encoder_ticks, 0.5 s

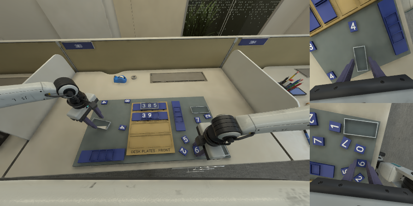R joints 87 53 -123 135 -118 67 -7, 277 -209 29, 0 0 -100, -100 -8 0, 37. L joints 89 62 -112 107 -97 68 122, 419 320 53, 0 0 -100, -97 25 0, 55. Torso joints 361. Base. Head 0 52. Camera 145 0 573, 61 0 -79, 0 -100 0
3037,2654,647,3578,705,2811,1973,37,3065,2754,768,3262,940,2823,3434,55,361,0,0,2048,2049,2640

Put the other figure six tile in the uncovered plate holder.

3088,2647,694,3597,792,2851,1963,33,3065,2753,768,3260,941,2822,3434,55,361,0,0,2048,2048,2640
